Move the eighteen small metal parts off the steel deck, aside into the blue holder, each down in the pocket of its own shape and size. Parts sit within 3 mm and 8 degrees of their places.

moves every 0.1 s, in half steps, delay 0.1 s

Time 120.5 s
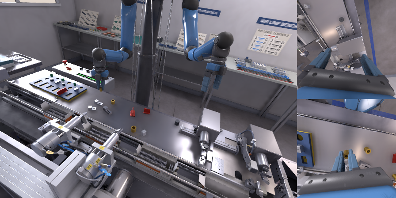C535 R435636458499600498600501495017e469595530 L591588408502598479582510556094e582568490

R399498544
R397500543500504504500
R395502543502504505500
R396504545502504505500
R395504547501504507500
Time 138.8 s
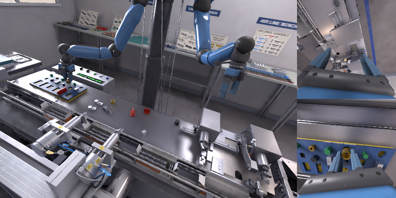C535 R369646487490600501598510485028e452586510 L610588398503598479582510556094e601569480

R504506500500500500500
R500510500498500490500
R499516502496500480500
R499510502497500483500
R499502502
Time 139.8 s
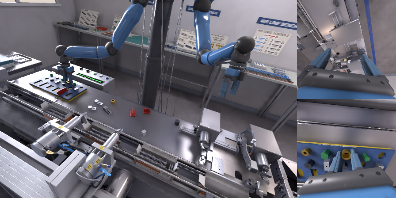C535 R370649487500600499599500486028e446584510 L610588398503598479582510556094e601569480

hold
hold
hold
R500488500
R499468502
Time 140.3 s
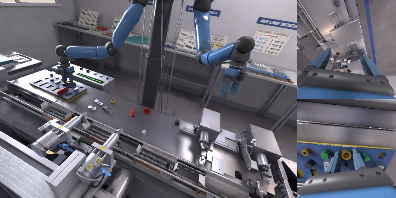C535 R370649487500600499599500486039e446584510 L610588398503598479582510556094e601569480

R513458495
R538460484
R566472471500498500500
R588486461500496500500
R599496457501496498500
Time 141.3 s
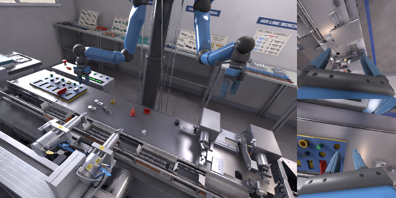C535 R407640471499600500600501492039e473593513 L610588398503598479582510556094e601568480

R601502451501496498500
R601500451501494498500
R601500451499494497500
R602506454498494499500
R601516456498494499500
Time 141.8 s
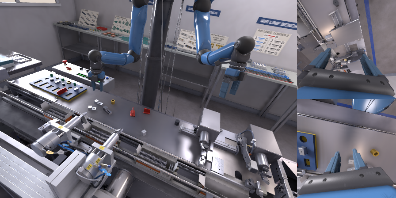C535 R435640457500600500600500496039e484595517 L610588398503598479582510556094e601568480

R600526453499496497500
R587530458499496497500
R567528469
R544520480
R526512492
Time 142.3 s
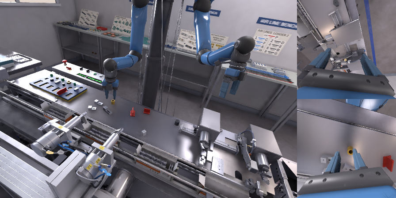C535 R457646447500600500600500500039e487595521 L610588398503598479582510556094e601568480

R512504499
hold
R500500500500500500500
hold
hold
R500510500
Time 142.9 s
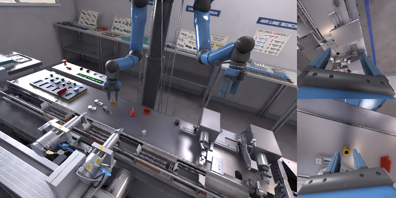C535 R459648446500600500600500500039e488595521 L610588398503598479582510556094e601569480

R500522500
R501522503
R502516501
R502510501
hold
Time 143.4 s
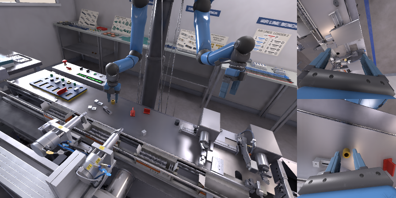C535 R459652446500600500600500500039e488595521 L610588398503598479582510556094e601569480

hold
hold
R499498502500500500461
hold
R500500500
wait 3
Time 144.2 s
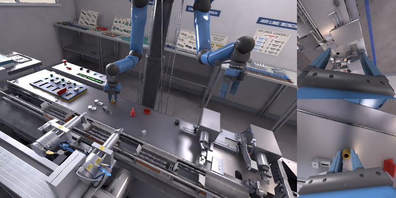C535 R459652446500600500600500500023e488595521 L610588398503598479582510556094e601569480

hold
hold
R500490500
R500474500
R499462502
R499456502
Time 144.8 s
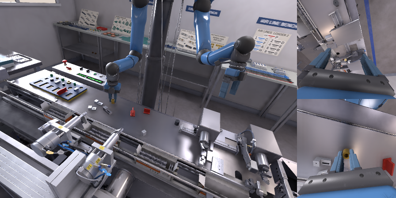C535 R459650446500600500600500500021e488595521 L610588398503598479582510556094e601569480

R499462502
R500476500
R500490500
R500496500
hold
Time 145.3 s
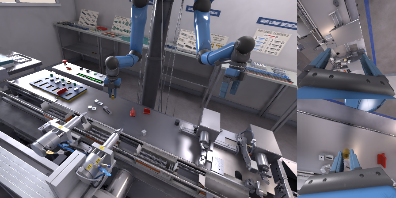C535 R459642447500600500600500500021e487595520 L610588398503598479582510556094e601569480

hold
R478496510
R453492522
R428490533499498502500
R410488543498496505500
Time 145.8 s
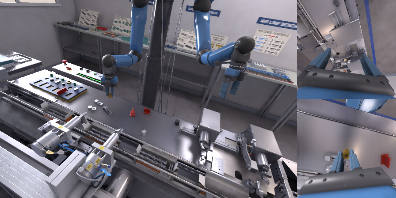C535 R452641450500600500600500500021e487595521 L610588398502598479582510556094e601569480

R402488546498494505500
R403490544499494506500
R404496542500494509500
R406500543500494509500
R404504542500494509500
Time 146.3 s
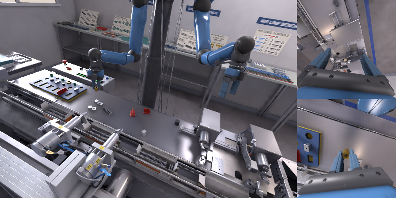C535 R426639462495600498600505506021e485595519 L610588398503598479582510556094e601569480

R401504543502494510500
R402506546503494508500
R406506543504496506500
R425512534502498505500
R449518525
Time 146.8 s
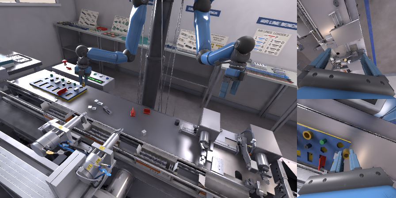C535 R401641473490599499599510510021e476594515 L610588398503598479582510556094e601569480

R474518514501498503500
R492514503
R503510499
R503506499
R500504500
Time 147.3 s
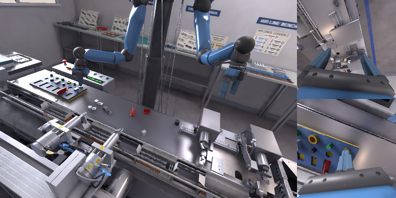C535 R396645476488599499599512511000e473593514 L610588398503598479582510556094e601568480

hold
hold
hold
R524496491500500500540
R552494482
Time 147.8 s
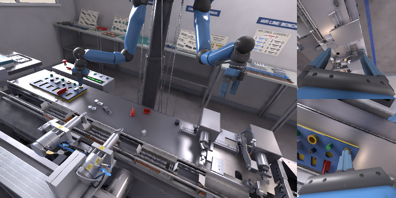C535 R396645476488599499599512511000e473593514 L610588398503598479582510556094e601569480

R576490473500496500500
R591488464500492500500
R601492460499486497500
R604496459499482497500
R601496460500480496500
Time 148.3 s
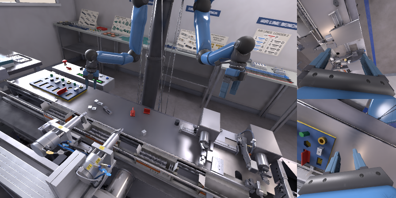C535 R420643466489599498598511519040e485595519 L610588398503598479582510556094e601568480

R601498462498478495500
R601500462498478495500
R603500461500478496500
R601500460500476496500
R603500461500476496500
